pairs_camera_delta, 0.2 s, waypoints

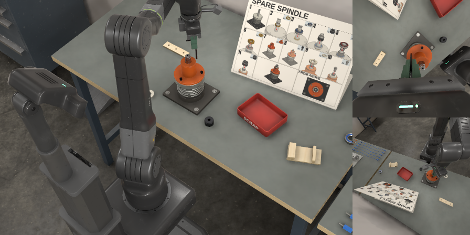R 62 -255 1636, 10 62 78, 8 77 -63, 4. Base. Camera 1349, -9 -62 -78

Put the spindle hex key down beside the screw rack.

position x=-15 y=-29 z=+37 rotation rx=+2.0 ry=+15.1 rz=+19.2 grip=-4 | base forward=+0 left=+0 turn_left=+0.0
